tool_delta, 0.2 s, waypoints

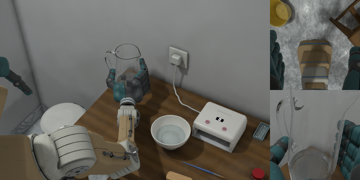R -79 1280 1417, 1 0 100, 100 -10 -1, 104, tips 0 -69 181, 43 61 183, 14 61 183, -14 61 183, -43 61 183. L -544 1160 1180, 0 100 -1, 98 0 22, 156, tips 0 97 180, 43 -93 183, 14 -93 183, -14 -93 183, -43 -93 183. Camera 1388, -3 70 71, 100 4 0

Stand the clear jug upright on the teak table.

R499500500500501501486t500527501i500487500m500487500r500487500l500487500 L499499499500501500500
